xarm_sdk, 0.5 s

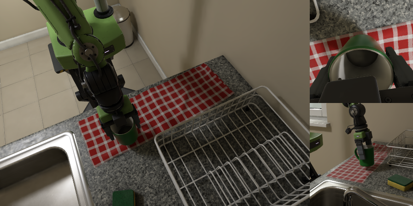R 495 33 1002, 22 0 -98, 0 -100 0, 82. Camera 772 44 1598, -47 17 -87, 43 90 -5
arm.set_servo_cartesian([494.9, 33.3, 1001.8, -180.0, -12.5, -0.2])
arm.set_gripper_position(738)

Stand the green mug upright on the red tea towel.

arm.set_servo_cartesian([437.6, 44.5, 979.2, -179.9, -12.1, -0.1])
arm.set_gripper_position(542)
